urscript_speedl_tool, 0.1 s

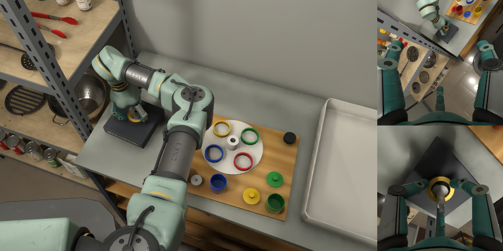R -197 886 583, 12 99 -2, -23 1 -97, 49, tips 0 -33 146, 27 14 146, -29 18 146. L -463 521 380, 48 73 48, 64 8 -76, 142, tips 0 82 147, 71 -41 147, -71 -41 147. Base. Camera 1784, -2 86 52, 100 3 0

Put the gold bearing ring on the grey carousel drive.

speedl(in_tool([0.000, 0.000, 0.000, 0.00, 0.00, 0.00]), a=5) # right
rq_move(194) # right
set_thumb([0.000, 0.000, 0.000]) # right
set_index([0.000, 0.000, 0.000]) # right
set_middle([0.000, 0.000, 0.000]) # right
speedl(in_tool([0.000, 0.000, 0.000, 0.00, 0.00, 0.00]), a=5) # left
rq_move(0) # left
set_thumb([0.000, 0.000, 0.000]) # left
set_index([0.000, 0.000, 0.000]) # left
set_middle([0.000, 0.000, 0.000]) # left
set_base([0.000, 0.000, 0.00])
